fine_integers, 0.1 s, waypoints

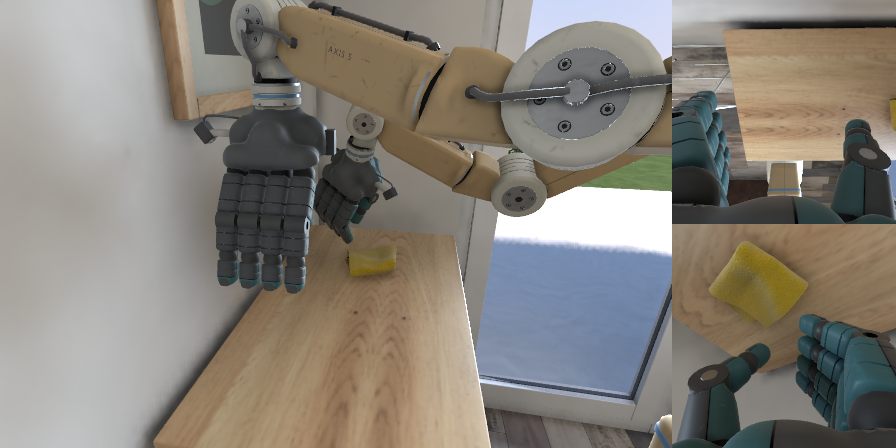R 660 -383 1082, 20 -29 -94, 62 77 -11, 35, tips 0 -32 181, 43 29 184, 14 29 184, -14 29 184, -43 29 184. L 680 -7 1196, 0 0 -100, 0 -100 0, 156, tips 0 97 180, 43 -93 183, 14 -93 183, -14 -93 183, -43 -93 183. Camera 506 472 1423, 19 -91 -38, -98 -20 0
66018,-38315,108214,9175,26841,-3111,3515,0,-3199,18054,4273,2896,18378,1424,2896,18378,-1425,2896,18378,-4273,2896,18378,68019,-700,119615,-31384,-32,42,15640,0,9662,18023,4273,-9339,18342,1424,-9339,18342,-1425,-9339,18342,-4273,-9339,18342

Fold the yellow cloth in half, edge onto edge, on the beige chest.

66030,-40094,108752,13250,25802,-1355,3551,0,-3262,18005,4273,2863,18371,1424,2963,18371,-1424,2963,18371,-4273,2863,18371,67952,-678,119615,-31398,-15,27,15640,0,9662,18023,4273,-9339,18342,1425,-9339,18342,-1424,-9339,18342,-4273,-9339,18342
